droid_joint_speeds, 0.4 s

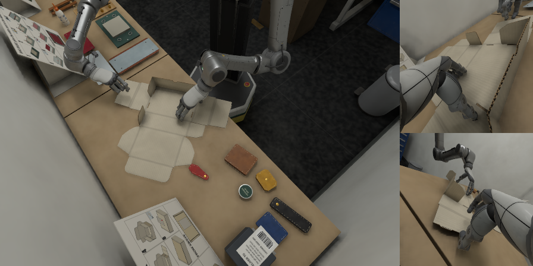R joints 38 51 -38 78 122 -69 -81, 614 -249 831, 0 41 -91, -1 91 41, 34, tips 14 14 123, 17 82 123, 6 47 80, -11 43 71. L joints 18 20 -35 115 18 -77 26, 563 72 817, -2 -13 -99, -91 42 -4, 104, tips 9 10 132, 25 -112 135, 7 -112 135, -11 -113 131. Torso joints 740. Base. Camera 968 371 1654, -34 -22 -91, -44 90 -5

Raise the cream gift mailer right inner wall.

[-0.01, 0.00, 0.10, 0.02, 0.17, -0.07, 0.00, 0.83, 0.002, 0.008, -0.001, 0.000, 0.000, 0.000, 0.000, 0.000, 0.000, 0.000, 0.000, 0.000, 0.00, 0.00, 0.00, 0.00, 0.01, 0.00, 0.00, 0.00, 0.000, -0.003, 0.000, 0.000, 0.000, 0.000, 0.000, 0.000, 0.000, 0.000, 0.000, 0.000, -0.001, 0.000, 0.000, 0.000]
